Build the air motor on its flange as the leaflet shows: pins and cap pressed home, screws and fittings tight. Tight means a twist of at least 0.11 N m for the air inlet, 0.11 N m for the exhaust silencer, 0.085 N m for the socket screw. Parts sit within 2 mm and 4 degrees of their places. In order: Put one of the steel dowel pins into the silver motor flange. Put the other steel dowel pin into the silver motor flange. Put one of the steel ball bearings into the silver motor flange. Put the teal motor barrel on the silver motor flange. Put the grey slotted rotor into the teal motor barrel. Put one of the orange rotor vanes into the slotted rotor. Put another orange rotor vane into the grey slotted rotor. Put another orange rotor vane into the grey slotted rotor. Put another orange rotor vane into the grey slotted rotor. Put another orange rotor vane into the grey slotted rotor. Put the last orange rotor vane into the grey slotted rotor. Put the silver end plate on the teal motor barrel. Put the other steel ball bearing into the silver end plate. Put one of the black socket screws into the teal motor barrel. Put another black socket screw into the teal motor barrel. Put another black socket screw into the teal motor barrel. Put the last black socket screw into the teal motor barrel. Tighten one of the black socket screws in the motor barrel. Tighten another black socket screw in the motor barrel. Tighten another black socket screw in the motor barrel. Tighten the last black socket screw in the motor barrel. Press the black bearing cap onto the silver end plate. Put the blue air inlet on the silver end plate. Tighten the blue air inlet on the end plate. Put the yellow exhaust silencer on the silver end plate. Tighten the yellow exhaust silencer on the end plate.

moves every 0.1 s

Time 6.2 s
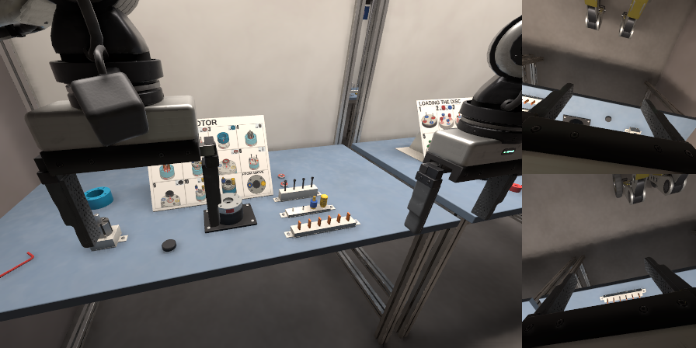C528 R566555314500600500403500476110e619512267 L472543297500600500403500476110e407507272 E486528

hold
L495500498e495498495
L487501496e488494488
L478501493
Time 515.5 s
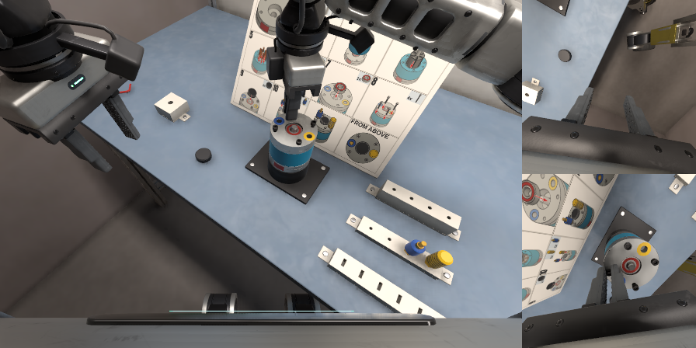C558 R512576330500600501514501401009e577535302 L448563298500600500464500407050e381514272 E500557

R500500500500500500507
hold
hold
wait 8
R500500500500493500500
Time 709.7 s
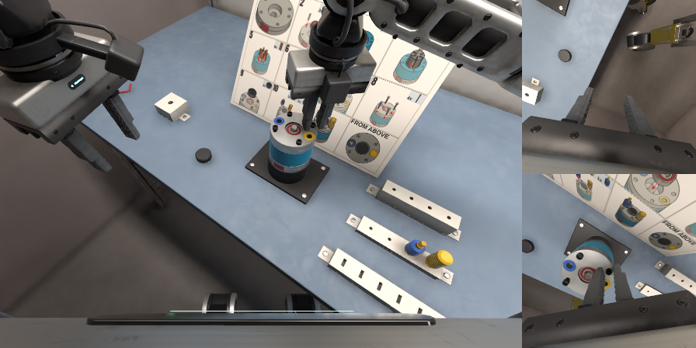C558 R521576323499600501598501520016e588538297 L448563298500600500464500407050e381514272 E500557

R500500500500473499500
R500500500500473500500
R500500500500473500500
R500500500500473500500
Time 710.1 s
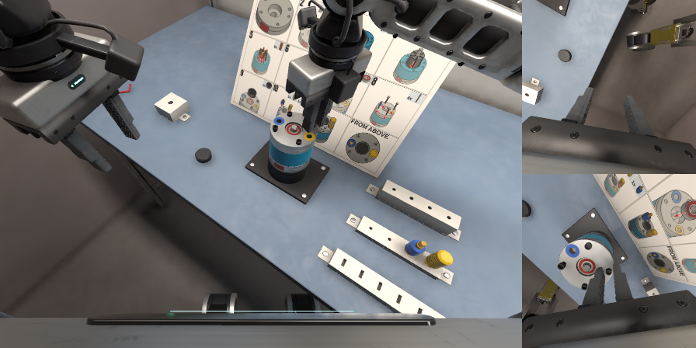C557 R525577327499600501582500557016e591538301 L451564303500600500463500407050e384514278 E500557

R500500501500472500500
R500500501500472500500
R500500500501473500500
R500500499501473500500
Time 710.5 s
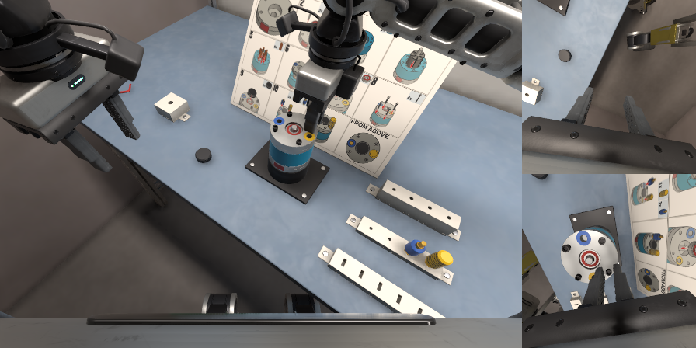C558 R521576323499600501550499586016e588536297 L448563298500600500464500407050e381514272 E500557

R500500499500473499500
R500500500500473499500
R500500501500472500500
R500500500500472500500
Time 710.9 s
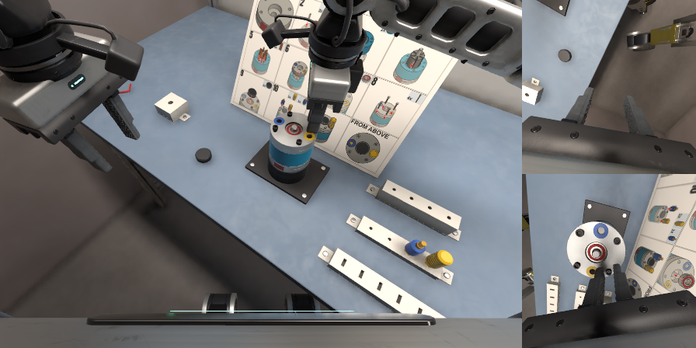C558 R521576323499600501510499599016e588536297 L448563298500600500464500407050e381514272 E500557

R500500500500473500500
R500500500501473500500
R500500500501479500500
R500500500500490500500
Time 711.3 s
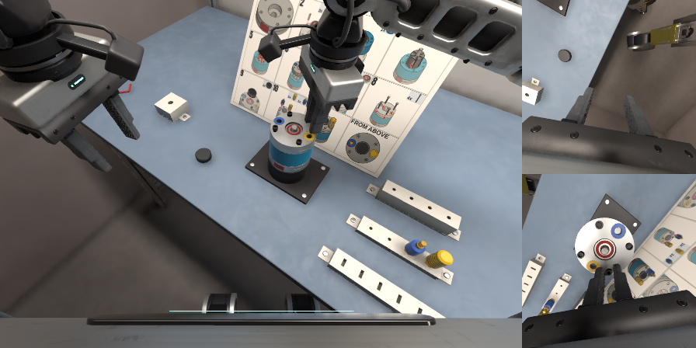C558 R521576323499600501476498597016e588535297 L448563298500600500464500407050e381514272 E500557

hold
hold
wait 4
R500500500500500500484
hold
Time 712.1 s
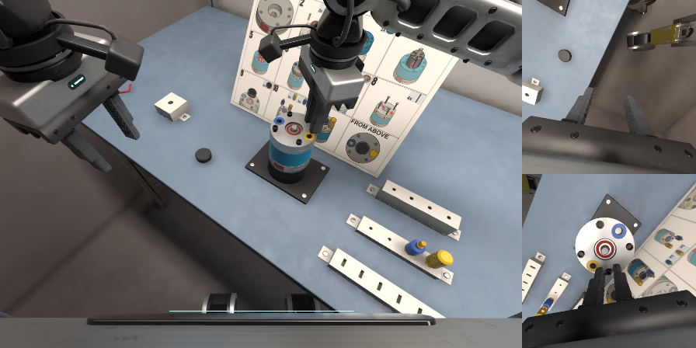C558 R521576323499600501476499597009e588535297 L448563298500600500464500407050e381514272 E500557

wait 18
R500500500
hold
hold
hold
hold
hold
R500500500500504500500
R500500500500510500500
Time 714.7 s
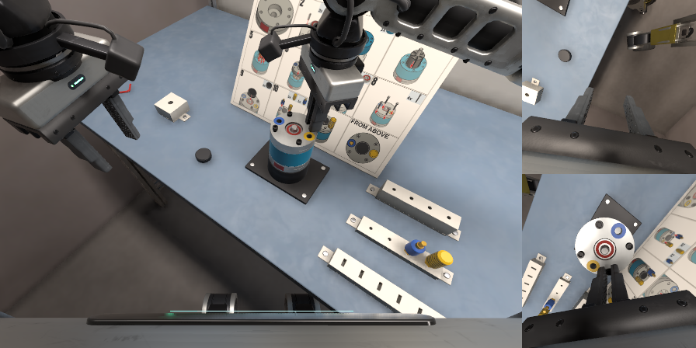C558 R521576323499600501480499598009e588535297 L448563298500600500464500407050e381514272 E500557

R500500500500514500500
R500500500500513500500
R500500500500509500500
R500500500500506500500
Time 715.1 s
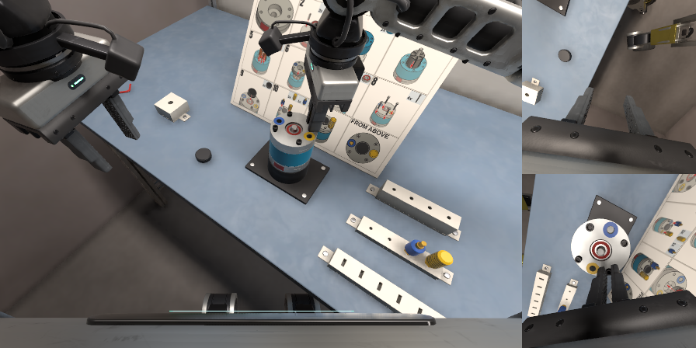C558 R521576323499600501496499600009e588535297 L448563298500600500464500407050e381514272 E500557

R500500500500506500500
R500500500500506500500
R500500500500505500500
R500500500500505500500
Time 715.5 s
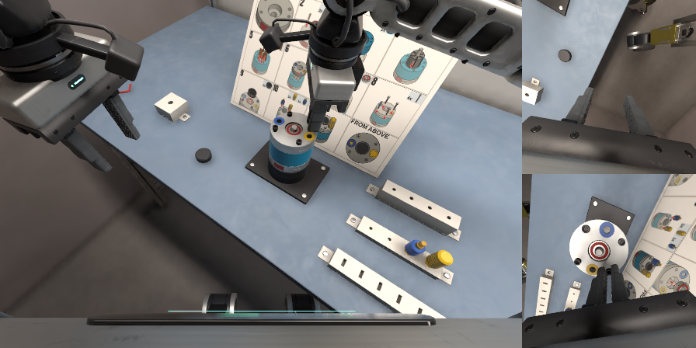C558 R521576323499600501504499600009e588536297 L448563298500600500464500407050e381514272 E500557

R500500500500505500500
R500500500500505500500
R500500500500508500500
R500500500500512500500
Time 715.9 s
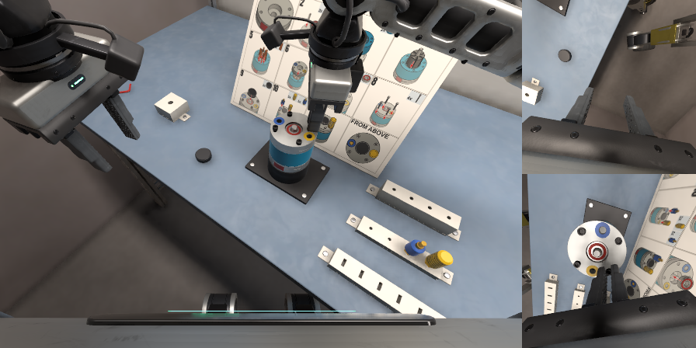C558 R521576323499600501515499599009e588536297 L448563298500600500464500407050e381514272 E500557

R500500500500514500500
R500500500500515501500
R500500500500515501500
R500500500500515500500
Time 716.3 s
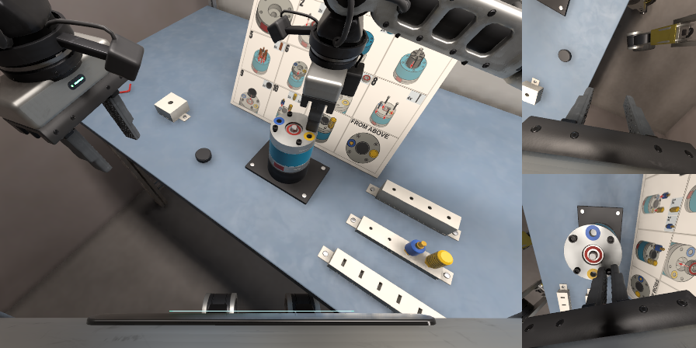C558 R521576323499600501537499593009e588536297 L448563298500600500464500407050e381514272 E500557

R500500500500515500500
R500500500500516500500
R500500500499516500500
R500500500499515500500
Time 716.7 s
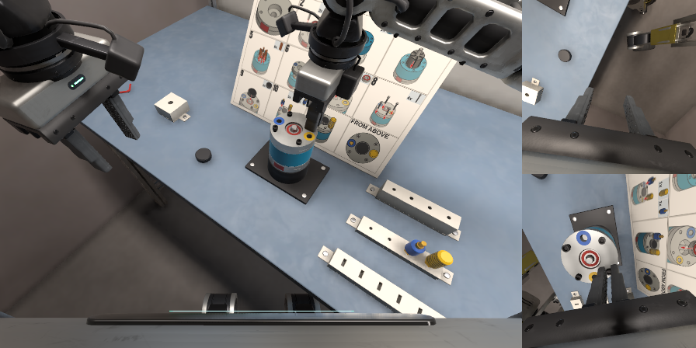C557 R525577327499600501559500581008e591537301 L451564303500600500463500407050e384514278 E500557

R500500500500515500500
R500500500500515500500
R500500500500512500500
R500500500500506500500
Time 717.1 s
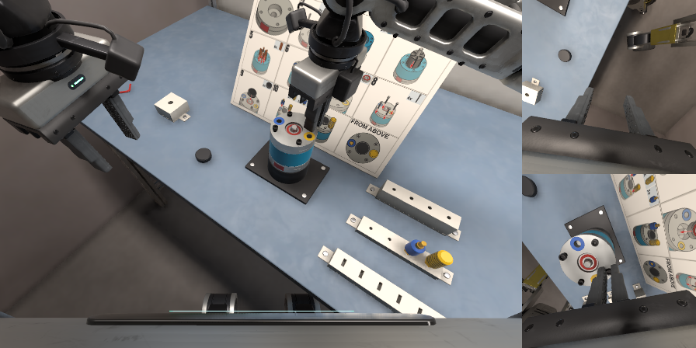C558 R521576323499600501572500570009e588537297 L448563298500600500464500407050e381514272 E500557

hold
hold
R500500500500509500500
R500500500500523500500
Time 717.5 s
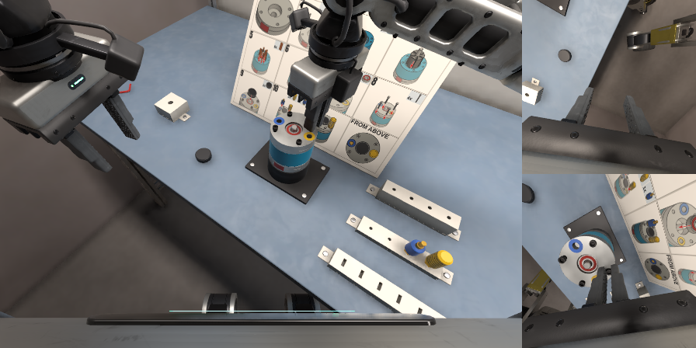C558 R521576323499600501579500562009e588537297 L448563298500600500464500407050e381514272 E500557

R500500500500533500500
R500500500500537501500
R500500500500537501500
R500500500499537500500
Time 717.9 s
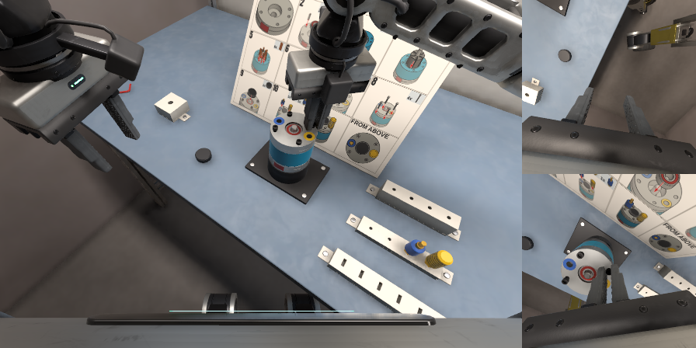C557 R525577327499600501599501511009e591539300 L451564303500600500463500407050e384514278 E500557

R500500500499537500500
R500500500500537500500
R500500500500537500500
R500500500499537501500
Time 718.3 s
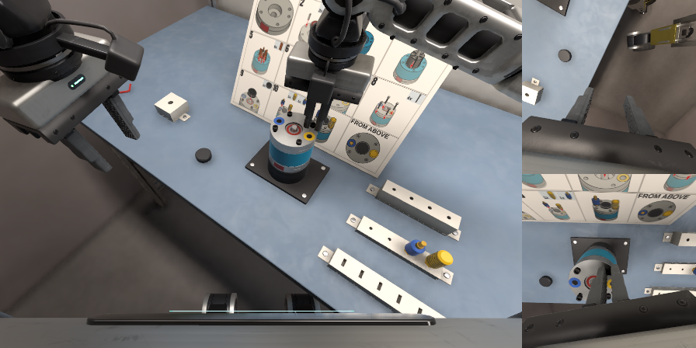C558 R521576323499600501591501458009e587539297 L448563298500600500464500407050e381514272 E500557

R500500500499538501500
R500500500500538500500
R500500500500537500500
R500500500499537500500
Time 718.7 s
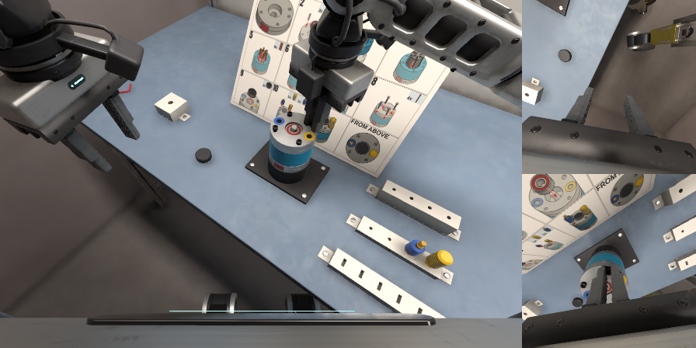C558 R521576323499600501554501416009e587541297 L448563298500600500464500407050e381514272 E500557

R500500500499537500500
R500500500500528500500
R500500500500514500500
hold
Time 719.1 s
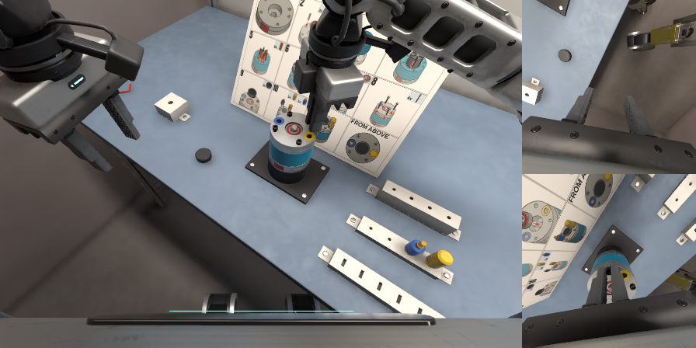C558 R521576323499600500523501403009e586542297 L448563298500600500464500407050e381514272 E500557

hold
R500500500500500500515
R500500500500500500507
hold
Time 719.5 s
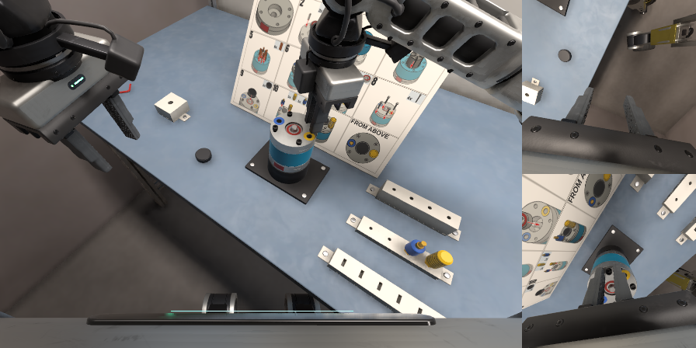C558 R521576323499600500523501403016e586542297 L448563298500600500464500407050e381514272 E500557

hold
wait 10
R500500500500494500500
R500500500500483500500
R500500500500475500500
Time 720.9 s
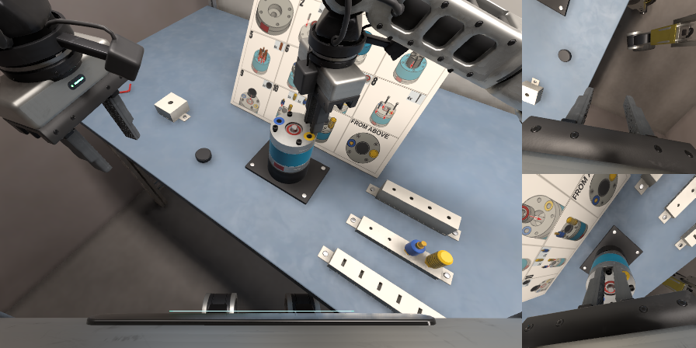C558 R521576322499600500535501406016e586541297 L448563298500600500464500407050e381514272 E500557

R500500500500472500500
R500500500501472500500
R500500500501473500500
R501500500500473499500
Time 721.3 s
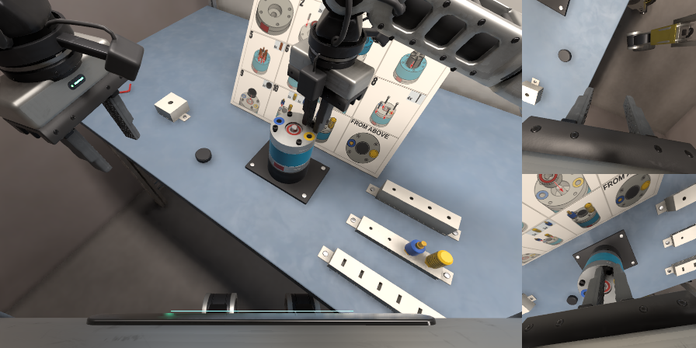C558 R521576323499600501570501429016e587540297 L448563298500600500464500407050e381514272 E500557

R501500500500472499500
R500500500500472500500
R500500500500473500500
R500500500501473500500
